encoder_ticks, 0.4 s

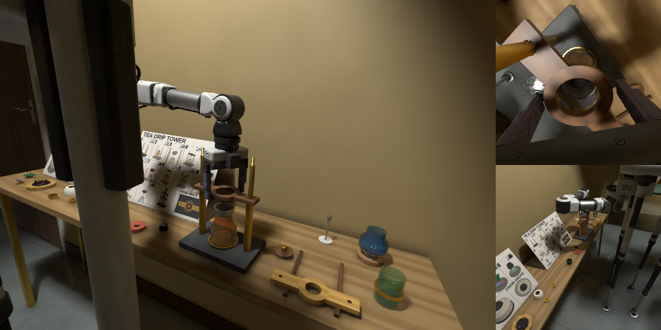R joints -41 96 90 144 86 85 24, 486 -150 182, 0 0 -100, 79 -61 0, 96. Torso joints 656. Base. Camera -72 -369 432, 92 26 -28, 29 -96 6
1584,3138,3071,3688,3031,3018,2324,96,656,0,0,2048

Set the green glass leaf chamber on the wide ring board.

1578,3165,2992,3681,2951,3044,2332,96,656,0,0,2048
